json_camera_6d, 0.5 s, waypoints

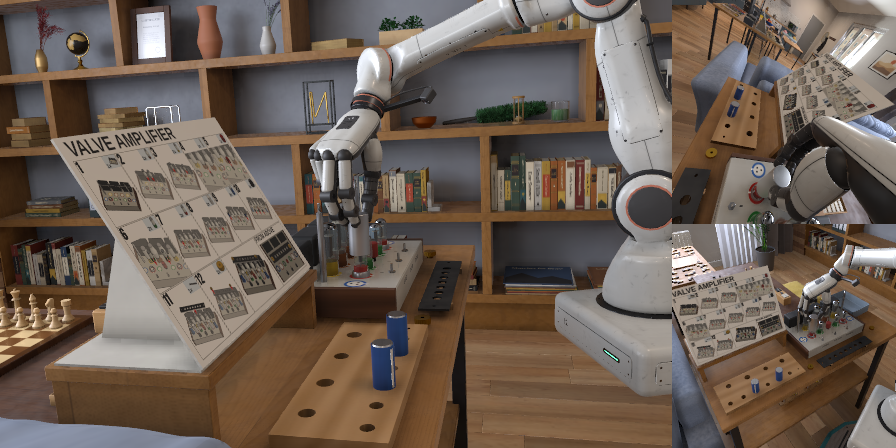R 38 -18 1208, 7 98 16, -64 17 -75, 27, tips 22 39 176, 34 88 178, 8 87 178, -15 61 79, -31 59 72. Base. Camera 1178, -6 -98 -20
{"arm": {"position": [0.038, -0.018, 1.208], "rotation": [0.768, 0.046, -0.639, -0.636, 0.168, -0.753], "gripper": 0.027, "thumb": [0.022, 0.039, 0.176], "index": [0.034, 0.088, 0.178], "middle": [0.008, 0.087, 0.178], "ring": [-0.015, 0.061, 0.079], "little": [-0.031, 0.059, 0.072]}, "base": [0.000, 0.000, 0.000]}

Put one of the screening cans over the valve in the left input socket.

{"arm": {"position": [0.040, 0.010, 1.214], "rotation": [0.768, 0.048, -0.639, -0.637, 0.167, -0.753], "gripper": 0.012, "thumb": [0.023, 0.058, 0.171], "index": [0.032, 0.076, 0.174], "middle": [0.008, 0.080, 0.175], "ring": [-0.015, 0.062, 0.078], "little": [-0.030, 0.059, 0.072]}, "base": [0.000, 0.000, 0.000]}
